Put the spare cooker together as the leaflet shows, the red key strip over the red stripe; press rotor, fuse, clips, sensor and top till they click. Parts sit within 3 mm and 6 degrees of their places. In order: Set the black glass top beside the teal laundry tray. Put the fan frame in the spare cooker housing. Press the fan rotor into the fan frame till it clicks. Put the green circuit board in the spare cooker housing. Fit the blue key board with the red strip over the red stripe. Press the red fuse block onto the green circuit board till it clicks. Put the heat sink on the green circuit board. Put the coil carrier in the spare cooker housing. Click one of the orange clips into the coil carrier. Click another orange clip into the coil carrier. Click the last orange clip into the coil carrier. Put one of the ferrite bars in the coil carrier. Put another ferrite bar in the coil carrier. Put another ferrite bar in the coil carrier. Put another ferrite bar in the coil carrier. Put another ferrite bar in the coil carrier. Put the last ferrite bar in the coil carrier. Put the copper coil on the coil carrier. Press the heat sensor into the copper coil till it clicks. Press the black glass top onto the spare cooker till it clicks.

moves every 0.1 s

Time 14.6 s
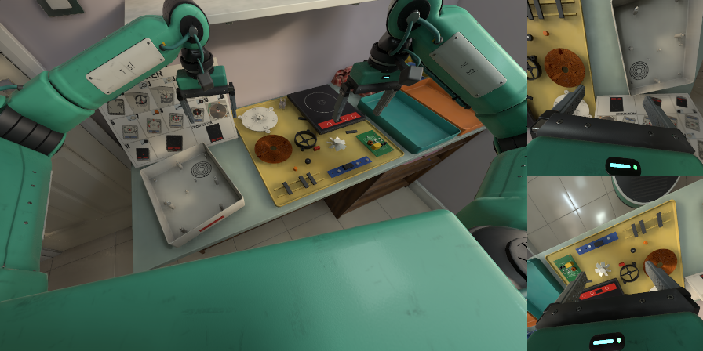C557 R564578349500600500402500480110e638563310 L465584354500600500402500480110e388555308

R499499499 L499499499
B501497499
B503490496
B505480492
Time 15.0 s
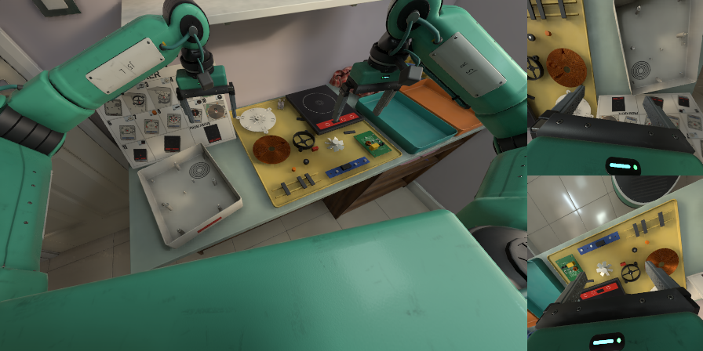C557 R564578349500600500402500480110e640563311 L465584354500600500402500480110e389555309

B508469489
B510459486
B512452482
B513446480
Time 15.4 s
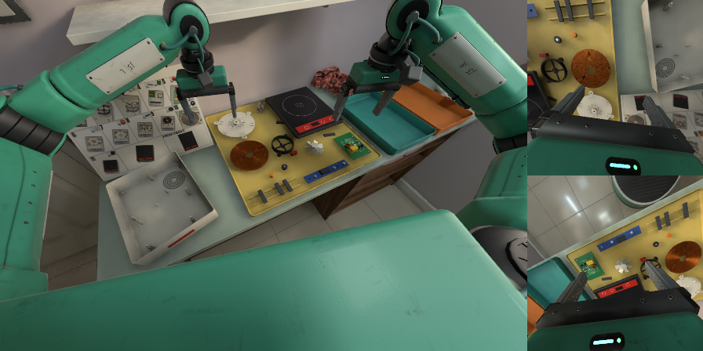C557 R564578349500600500402500480110e635563310 L465584354500600500402500480110e385556306

R501499498 B514441478
B515437477
B516435476
B515435476
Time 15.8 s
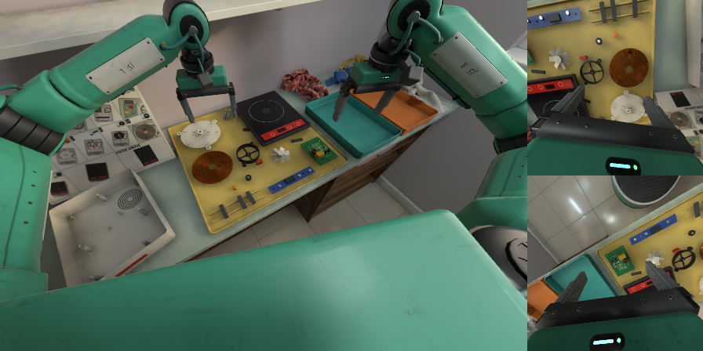C557 R564578349500600500402500480110e634563310 L465584354500600500402500480110e384555305

B515436476
B514441478
B513447480
B512453483
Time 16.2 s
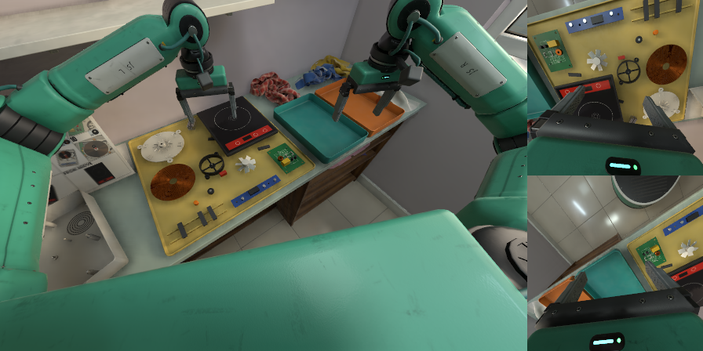C557 R563578349500600500402500480110e635562310 L464584354500600500402500480110e384555306

B510460485
B507469488
B505480492
B503491497
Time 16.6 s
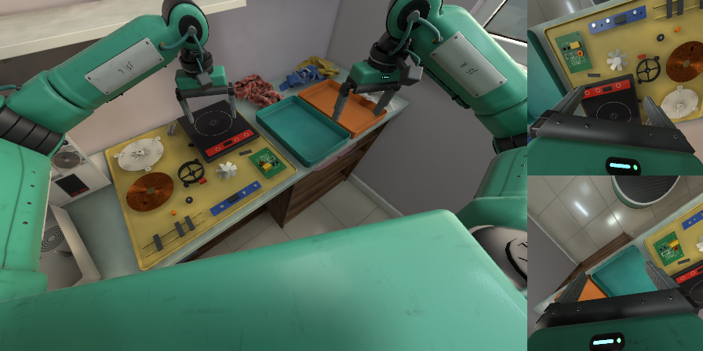C557 R563578348499600500402499480110e636562310 L464584354499600500402499480110e386555307

hold
hold
hold
hold
